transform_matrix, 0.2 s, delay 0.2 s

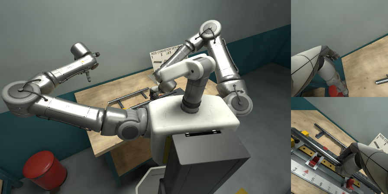R 417 73 126, 0 0 -100, 91 41 0, 6, tips 17 41 133, 25 63 135, 7 64 134, -11 66 131. L 523 513 300, 0 0 -100, -82 -57 0, 104, tips 9 10 133, 25 -112 135, 6 -113 135, -11 -113 131. Base. Camera -308 210 815, 74 -8 -66, -11 -99 -1
right matrix: -0.414 0.910 -0.003 0.417 0.910 0.414 -0.001 0.073 0.000 -0.003 -1.000 0.126; gripper: 0.006; thumb: 0.017 0.041 0.133; index: 0.025 0.063 0.135; middle: 0.007 0.064 0.134; ring: -0.011 0.066 0.131
left matrix: 0.572 -0.820 0.001 0.523 -0.820 -0.572 -0.001 0.513 0.001 0.000 -1.000 0.300; gripper: 0.104; thumb: 0.009 0.010 0.133; index: 0.025 -0.112 0.135; middle: 0.006 -0.113 0.135; ring: -0.011 -0.113 0.131
base: 0.000 0.000 0.000

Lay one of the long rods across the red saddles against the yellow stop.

right matrix: -0.430 0.903 -0.007 0.417 0.903 0.430 0.005 0.066 0.007 -0.004 -1.000 0.078; gripper: 0.000; thumb: 0.015 0.061 0.125; index: 0.023 0.050 0.130; middle: 0.006 0.059 0.132; ring: -0.011 0.062 0.129
left matrix: 0.572 -0.820 0.002 0.524 -0.820 -0.572 0.000 0.513 0.002 -0.002 -1.000 0.300
